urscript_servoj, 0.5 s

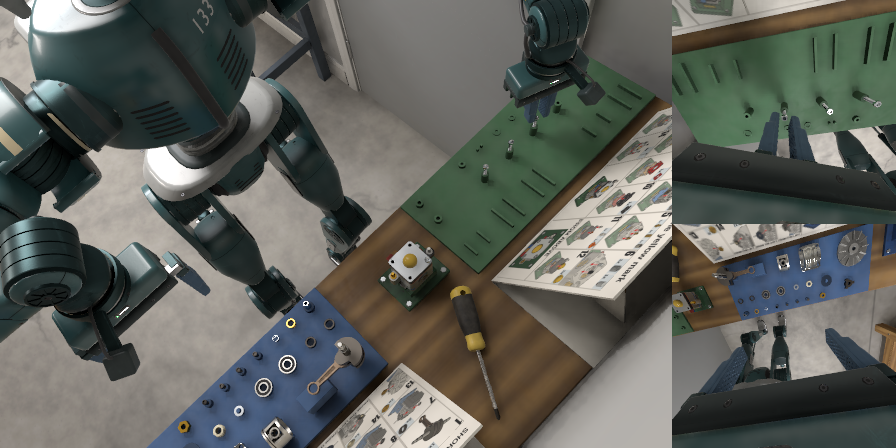R joints 95 57 -65 121 -71 113 -111, 348 -229 298, 0 0 -100, 0 -100 0, 110. L joints 66 76 -75 104 -97 83 5, 408 404 74, 0 0 -100, -38 -92 1, 15. Torso joints 479. Base. Camera 692 -94 888, -42 14 -89, 66 72 -20
servoj([1.6647, 0.9881, -1.1278, 2.1162, -1.2345, 1.9797, -1.9302]) # right
rq_move(0) # right
servoj([1.1439, 1.3310, -1.3065, 1.8200, -1.6993, 1.4506, 0.0911]) # left
rq_move(221) # left
set_torso([0.479])
set_base([0.000, 0.000, 0.0000])

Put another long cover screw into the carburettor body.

servoj([1.1318, 1.3302, -1.3119, 1.8215, -1.7070, 1.4352, 0.0949]) # left
set_base([0.000, 0.000, 0.0001])
